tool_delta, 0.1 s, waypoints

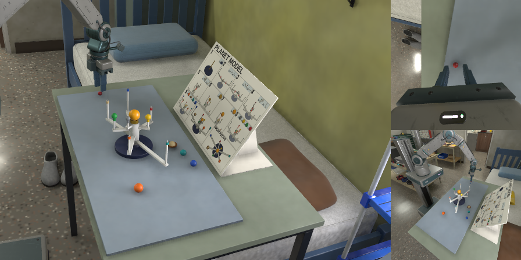R -292 815 1475, 0 100 0, 66 0 -76, 34. Base. Camera 865, 5 56 83, 100 -9 0

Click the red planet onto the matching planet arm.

R498500521501500500500 B501500500
